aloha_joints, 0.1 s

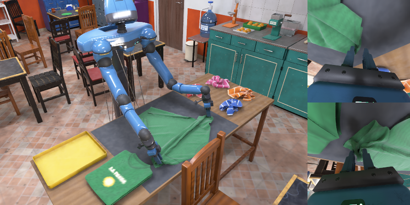R joints 11 58 27 18 -71 -55, 774 -287 839, 29 25 -92, -65 76 0, 26. L joints 9 37 70 -6 -96 30, 670 338 838, 16 14 -98, -65 76 0, 28. Torso joints 607. Base. Camera 1562 -952 1981, -65 52 -56, 65 76 -3
[0.165, 0.639, 1.219, -0.108, -1.672, 0.517, 0.29, 0.199, 1.014, 0.470, 0.321, -1.246, -0.968, 0.28, 0.607, 0.000, 0.000, 0.000]

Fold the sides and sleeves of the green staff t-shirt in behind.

[0.166, 0.646, 1.294, -0.121, -1.740, 0.505, 0.29, 0.207, 0.973, 0.634, 0.328, -1.359, -0.938, 0.28, 0.607, 0.000, 0.000, 0.000]
